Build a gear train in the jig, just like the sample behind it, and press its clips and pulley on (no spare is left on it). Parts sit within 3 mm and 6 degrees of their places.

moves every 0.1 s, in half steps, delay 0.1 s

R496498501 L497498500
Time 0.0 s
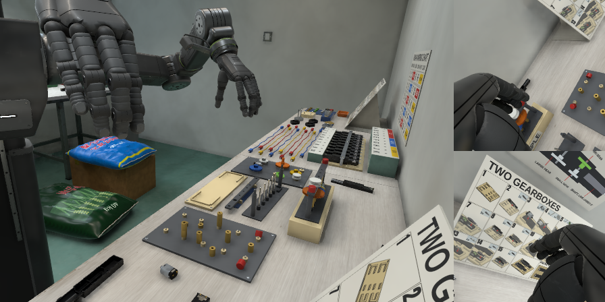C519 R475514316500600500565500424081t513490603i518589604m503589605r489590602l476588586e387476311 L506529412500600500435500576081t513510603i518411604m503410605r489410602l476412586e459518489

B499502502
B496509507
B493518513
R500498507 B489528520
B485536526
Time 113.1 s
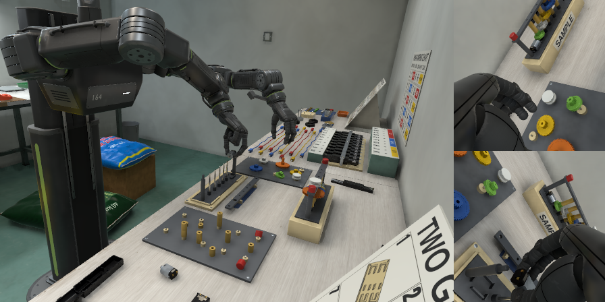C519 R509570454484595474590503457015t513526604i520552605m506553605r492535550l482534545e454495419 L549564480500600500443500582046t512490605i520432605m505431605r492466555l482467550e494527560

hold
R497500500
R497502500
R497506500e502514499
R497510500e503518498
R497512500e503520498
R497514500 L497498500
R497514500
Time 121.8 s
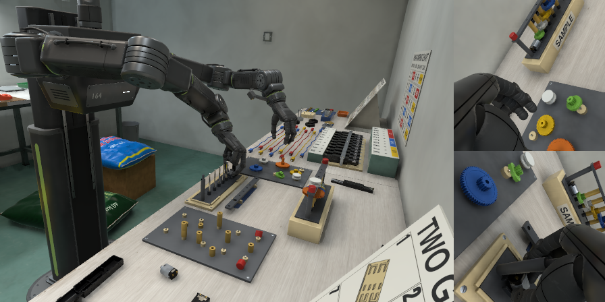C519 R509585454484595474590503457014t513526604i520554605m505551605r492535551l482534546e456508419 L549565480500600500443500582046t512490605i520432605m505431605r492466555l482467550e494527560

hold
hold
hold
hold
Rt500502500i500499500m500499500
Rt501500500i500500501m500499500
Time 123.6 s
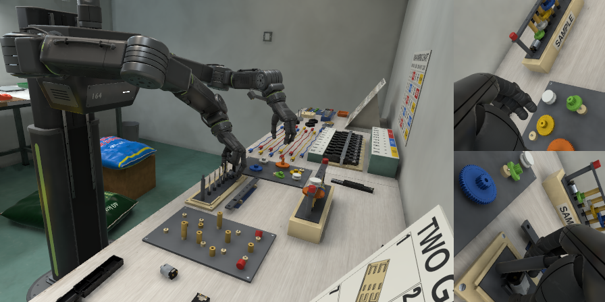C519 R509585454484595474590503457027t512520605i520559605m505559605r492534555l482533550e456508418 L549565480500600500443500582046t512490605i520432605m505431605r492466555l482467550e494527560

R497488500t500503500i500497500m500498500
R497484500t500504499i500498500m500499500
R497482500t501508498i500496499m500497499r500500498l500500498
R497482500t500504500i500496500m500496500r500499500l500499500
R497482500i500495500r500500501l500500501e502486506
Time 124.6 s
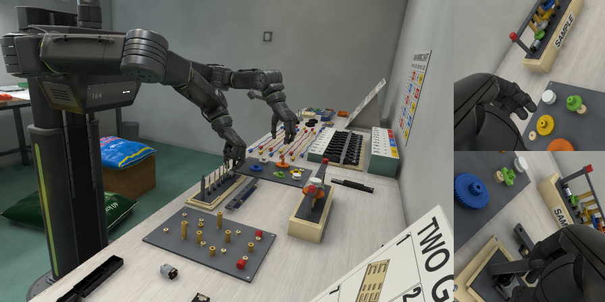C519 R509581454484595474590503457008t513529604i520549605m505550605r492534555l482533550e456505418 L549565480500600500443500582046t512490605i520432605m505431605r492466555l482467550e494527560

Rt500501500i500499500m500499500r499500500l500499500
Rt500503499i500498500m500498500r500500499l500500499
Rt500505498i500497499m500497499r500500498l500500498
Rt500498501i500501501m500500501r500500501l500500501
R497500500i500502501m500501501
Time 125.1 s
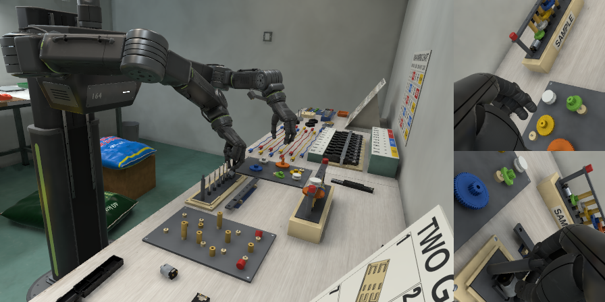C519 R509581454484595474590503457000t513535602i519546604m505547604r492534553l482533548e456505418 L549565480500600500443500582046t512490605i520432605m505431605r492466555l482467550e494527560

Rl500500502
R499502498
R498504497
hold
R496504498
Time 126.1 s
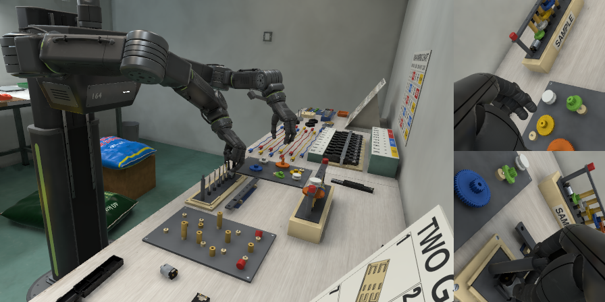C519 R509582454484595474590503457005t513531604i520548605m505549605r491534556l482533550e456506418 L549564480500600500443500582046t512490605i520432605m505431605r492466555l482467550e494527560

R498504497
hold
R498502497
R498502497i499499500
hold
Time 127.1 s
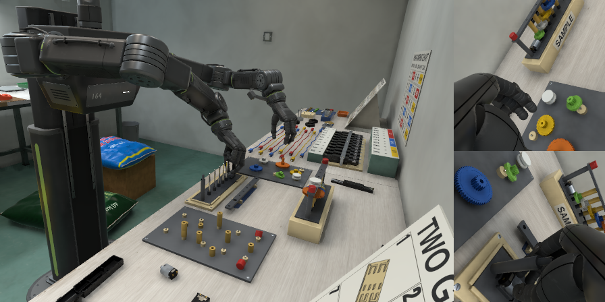C519 R509584453484595474590503457006t513530605i520549606m505549605r491534556l482533550e456507418 L549565480500600500443500582046t512490605i520432605m505431605r492466555l482467550e494527560

hold
Rt499497500i501502499m500502500 Lt500497500i500503500m500503500
R497496500t499490500i501509499m500508500 Lt500492500i500508500m500508500
R497492500i501510499 L498500497t500488500i500512500m500512500
R497482500t500494500i499506500e501484504 L498500494t500498500i500501500m500501500
R497472500e500474503 L497502492503498500500t501495499i499502499m500502499r500499498l500500499
R497458500t501500500i499499501e498464501 L497504490t500497500i500503500m500503500r500500501l500500501
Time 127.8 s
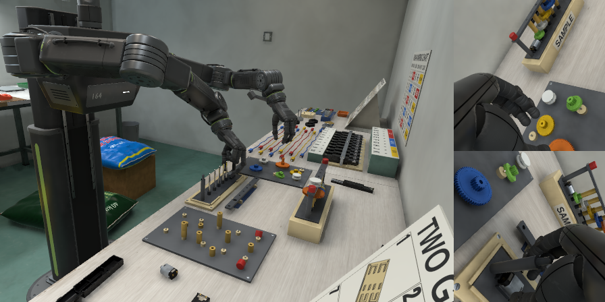C519 R509583453484595474590503457023t512522605i521558605m505556605r491534556l482533550e456507418 L549565479500600500443500582028t512481605i520441605m505440605r492466555l482467550e494527560

R499446498502500499500e496460495 L499506488504496502500t500497500i500503500m500503500r500500501l500499500
R495436496506498495500 L499508486504496502500t500497500i500502500m500502500r500500499l500500499
R494428492510496493500 L500508483505496504500t500500499r500499500l501500500
R490426483515494489500e476442453 L497510480505496504500t500496499i500502499m500502499r500500499l500500499
R485430469515492489500e468430446 L499510478505494504500t500499500i500501500m500502500r500500501l500500501
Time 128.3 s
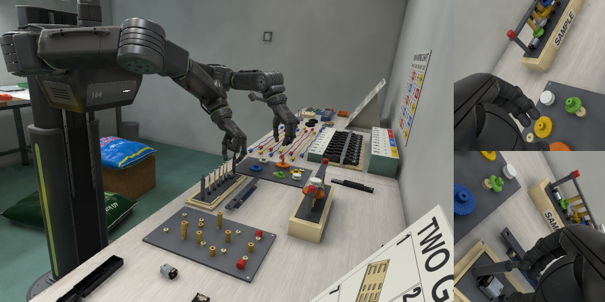C519 R509573453486596476591503458023t513521605i520557606m505557605r491534556l482533550e454499415 L549566477499600503441497581023t513478604i520443605m505442605r492466555l482467549e495527557

R479448448515490489500e459430438 L498512477505494504500t500498500m500501500l499500500
R475466432512488493500e454446427 L498510477507494502500t500498500m500501500r500500498l500500499
R471484417512488496500 L498512477507494502500t500501500r500500501l500500501
R469494411512488496500 L499512476507496502500t500498500i500501500m500501500r500501500l501500500
R470498408512488496500 L501512477506494505500t500502501m500500501r500500501l500500501
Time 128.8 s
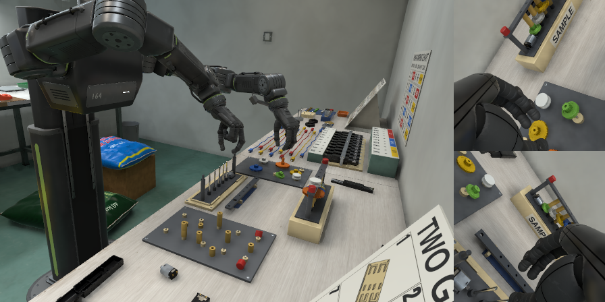C519 R506564444493598484593501464023t513522605i520557606m505557605r491534556l482533550e447487403 L549569473496600506439492579020t513476604i520443605m505444605r492466554l482467549e497528552

R468500409510486497500e435510401 L498512477506496505500
R468500409510486497500 L499512478505494504500
R467500408510486497500 L498514477507494502500
R467500408510488497500 L499514478507494502500
R466500406510488497500 L498514477507494502500
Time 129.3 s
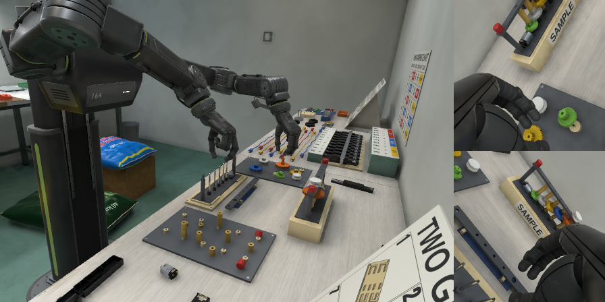C519 R501564427497600491596501473023t513522605i520557606m505557605r491534556l482533550e434488384 L550571469492599510436487576021t513478605i520444605m505444606r492466555l482467550e498529546

R466500406510488497500 L498512477505494504500
R467500405510488497500 L499512476505494504500
R470504408510488497500 L499512476506494505500
R470510413509488498500 L499512476
R472520419506488498500 L499512478505496504500
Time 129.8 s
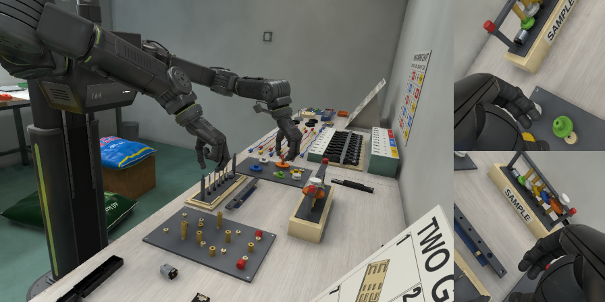C519 R495564409499600498598501481023t513522605i520557606m505557605r491534556l482533550e418490370 L550574465489598514434482573021t513478605i520444605m505444606r492466555l482467550e499529539

R476528426503488498500 L501510482505496504500
R479532434502490499500e454538474 L499510486505496504500
R482532441500492500500e461542477 L501508487504496502500
R486526451500494500500e470536483 L497508490504496502500
R489520461 L498506491
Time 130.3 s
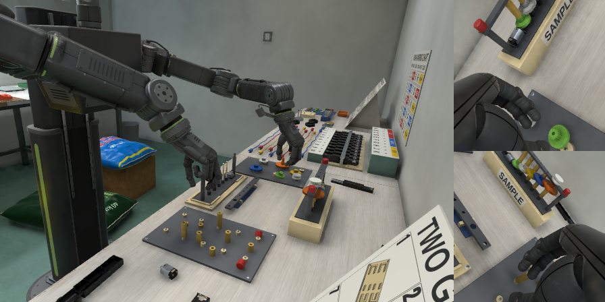C519 R491569395500600501599500488023t513522605i520557606m505557605r491534556l482533550e406496364 L550577461486598517432478570021t513478605i520444605m505444606r492466555l482467550e500529533

R490514473 L498504494503498500500
R493508483500498500500
L499500498
R496502495
hold
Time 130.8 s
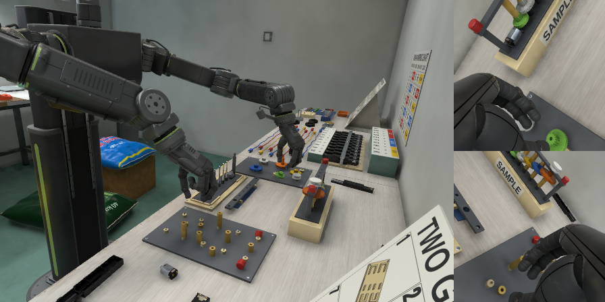C519 R489572389500600501600500490023t513522605i520557606m505557605r491534556l482533550e403499362 L550577459485597518431476569021t513478605i520444605m505444606r492466555l482467550e500529531

hold
hold
R497498500
R496498495 L497500502
R495500489 L497504502
R490502483 L497506502501500502500
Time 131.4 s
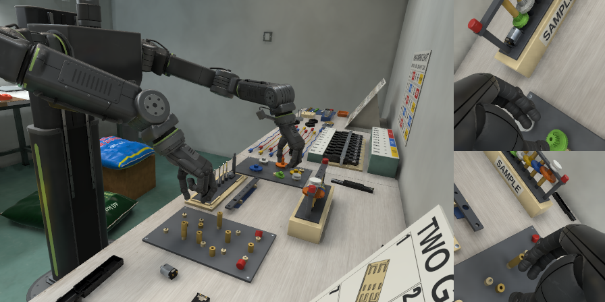C519 R489573388499600501600501490023t513522605i520557606m505557605r491534556l482533550e402499362 L550578459485597518431476569021t513478605i520444605m505444606r492466555l482467550e500529531

R487502475499500498500 L497510502
R485502469e478512494 L495512504502498503500
R482504466e471520491 L495514504
R482504466e475520493 L496514505
R482506466 L498514504
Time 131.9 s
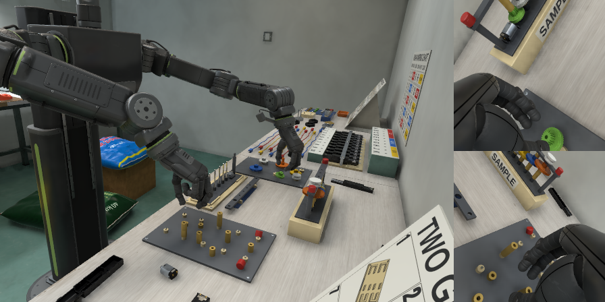C519 R487573383500600500600500491023t513522605i520557606m505557605r491534556l482533550e399500361 L549580460484597519431475568021t513478605i520444605m505444606r492466555l482467550e499530530

R484508467 L498514504
R487514472 L495514504
R490520480 L495514504
R493528488 L495514504
R494534495 L496514505
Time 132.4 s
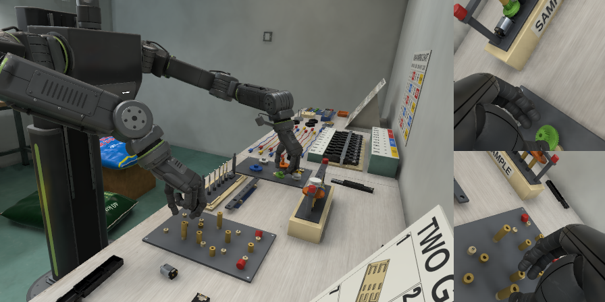C519 R485576377500600501600500490023t513522605i520557606m505557605r491534556l482533550e394503359 L549583460483597519431475568021t513478605i520444605m505444606r492466555l482467550e499532531

R497534500 L496514505
R498530501 L495512506
R498522501 L496508505
R498514501 L496504505
R498508501 L498502504
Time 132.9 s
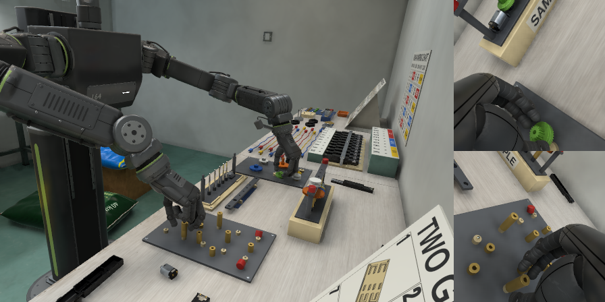C519 R484582376500600500600500490023t513522605i520557606m505557605r491534556l482533550e395505359 L549586461483597519431475568021t513478605i520444605m505444606r492466555l482467550e499533531

hold
hold
hold
R500498503
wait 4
R500498503
hold
hold
R500498503
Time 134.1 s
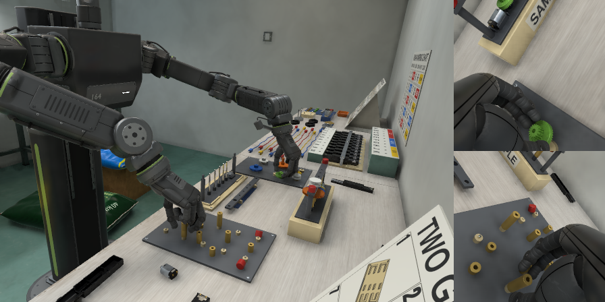C519 R485583376500600500600500490023t513522605i520557606m505557605r491534556l482533550e396506360 L549586461483597519431475568021t513478605i520444605m505444606r492466555l482467550e499533532

R500496503t500503500i500496500m500497500 L501498502t500496500i500502501m500504500
Rt500505500i500494500m500495500 Lt500494500i500504501m500506500
Rt500505500i500494500m500495500 Lt500494500i500505500m500506500
Rt500505500i500494500m500495500 Lt500494500i500507500m500506500
Rt500505500i500494500m500495500 Lt500494500i500507500m500506500
Rt500505500i500494500m500495500 L498500501t500498500i500506500m500506500
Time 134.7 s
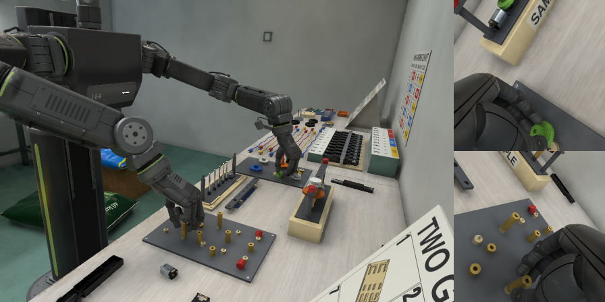C519 R485582376500600500600500490011t513527605i520550606m505551605r491534556l482533550e396506360 L549586461483597519431475568009t513472605i520450606m505450606r492466555l482467550e499533531

Rt500505500i500493500m500494500 L498500501t500497499m500503499
Rt500502499i499497499m500498499 Lt500492497i499504498m500504497r500500499l501500499
Rt500507497i499497498m500497498r500500498l501500498 Lt501490496r500500497l501500498
Rt500508497 Lt501490497
Rr500500497l501500498 Lt501491498l500500498
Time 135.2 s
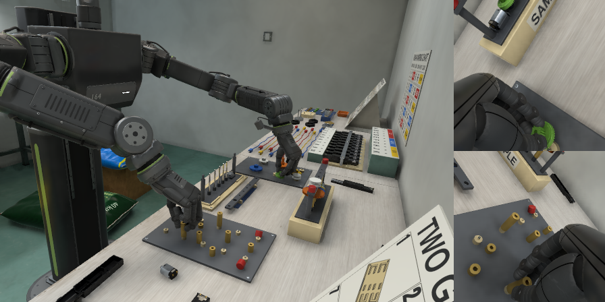C519 R485582376500600500600500490005t513529605i520545606m505547606r491534555l482533550e396506360 L549586461483597519431475568005t513471605i520453606m506453605r492466554l482467549e499533531

Rt501506498l500500498 Lr500500498l500500498
hold
Rr500500498l500500498
Lr500499498l500499499
hold
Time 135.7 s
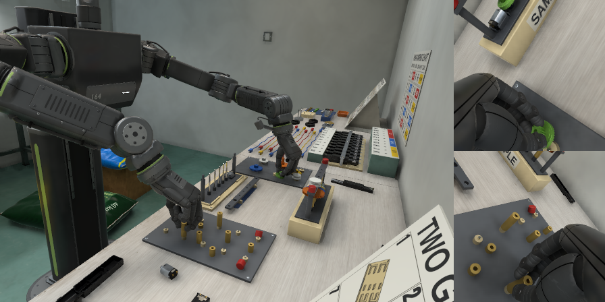C519 R485582376500600500600500490005t513530604i520546605m506548606r492534552l482533547e396506360 L549586461483597519431475568005t513470605i520453606m506453605r492466551l482467547e499533531

hold
R498496501r500501499l500501499 L498498501
R498492501 L498496501
R498488501 L498490501
R498484501 L498484501
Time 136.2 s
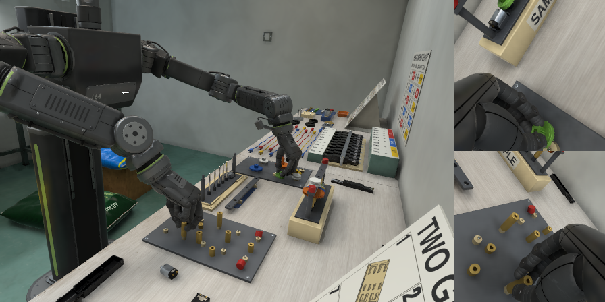C519 R485582376500600500600500490005t513530604i520546605m506548606r492534550l482534545e396506360 L549586461483597519431474568005t513470605i520453606m506452605r492465550l482466546e499533531

R498480501 L501478502
R500478503 L500476500
R500476503 L500476500
R498478504 L498478501
R498478504 L500478503
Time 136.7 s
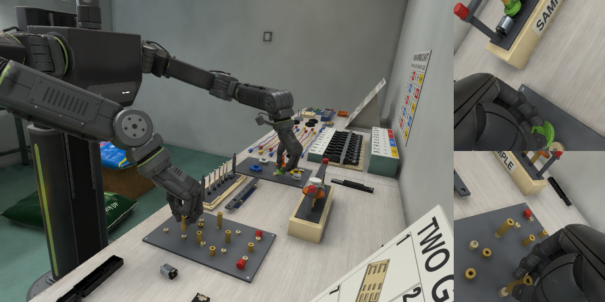C519 R485578377500600500600500490005t513530604i520546605m506548606r492534550l482534545e395504359 L549582461484597519431475568005t513470605i520453606m506452605r492465550l482466546e499532531

R498478501 L498480501
R498482501 L498482501
R498486501 L498486501
hold
hold
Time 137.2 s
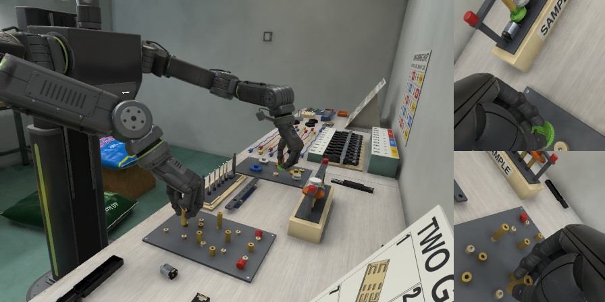C519 R485575377500600500600500490004t513530604i520546605m506548606r492534550l482534545e394503359 L549579461483597519431475568005t513470605i520453606m506452605r492465550l482466546e499531532

hold
L498498501
hold
Rt500506499m499496498r500501499
hold
R500494503500498500500 L496496501
R500492507 L492494499500502500500e502492499
